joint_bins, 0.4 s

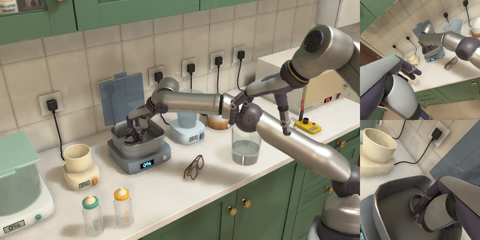R joints -1 56 35 -32 52 19, 758 -346 92, 3 0 -100, 97 -23 3, 1, tips 17 42 136, 23 61 137, 5 60 137, -11 28 70. L joints -68 11 82 -33 78 43, 320 -30 387, 0 0 -100, -92 39 0, 106, tips 17 12 136, 28 -115 137, 6 -116 138, -18 -116 134. Camera 354 758 832, 18 -85 -50, -98 -21 -1

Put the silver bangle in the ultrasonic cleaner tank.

130 127 139 125 118 133 1 128 128 128 128 128 128 128 128 128 128 128 128 128 128 128 128 128 128 255 128 128 128 128 128 128 128 128 128 128 128 128
